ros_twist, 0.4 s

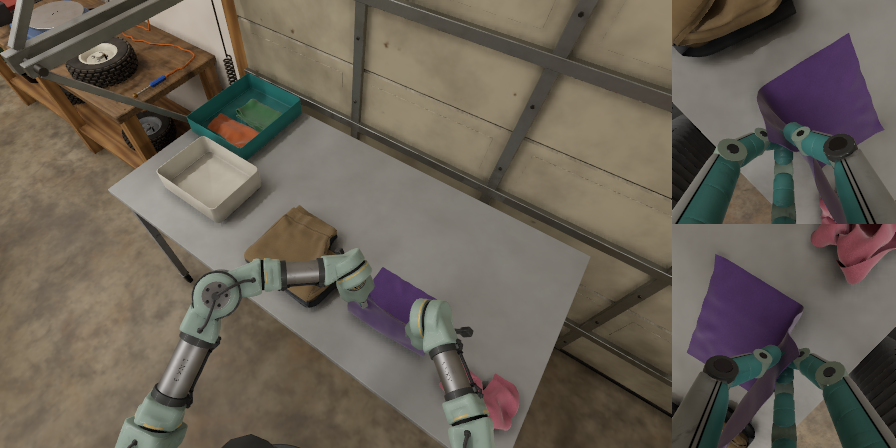R 639 -87 989, 21 0 -98, -98 -1 -21, 0, tips 0 -12 148, 4 2 149, -5 3 149. L 638 113 988, 21 0 -98, 98 1 21, 1, tips 0 8 148, 1 -6 146, -9 -5 148. Base. Camera 264 -92 1959, 45 34 -83, 59 -81 0

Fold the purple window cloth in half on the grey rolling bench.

right_twist: {linear: {x: -0.044, y: -0.001, z: -0.002}, angular: {x: 0.00, y: 0.00, z: 0.00}}
right_gripper: {position: 0.002}
right_thumb: {thumb_x: 0.000, thumb_y: 0.000, thumb_z: 0.000}
right_index: {index_x: 0.000, index_y: 0.000, index_z: 0.000}
right_middle: {middle_x: 0.000, middle_y: 0.000, middle_z: 0.000}
left_twist: {linear: {x: -0.044, y: -0.001, z: 0.000}, angular: {x: 0.00, y: 0.00, z: 0.00}}
left_gripper: {position: 0.000}
left_thumb: {thumb_x: 0.000, thumb_y: 0.000, thumb_z: 0.000}
left_index: {index_x: 0.000, index_y: 0.000, index_z: 0.000}
left_middle: {middle_x: 0.000, middle_y: 0.000, middle_z: 0.000}
cmd_vel: {linear: {x: 0.042, y: 0.002}, angular: {z: 0.002}}
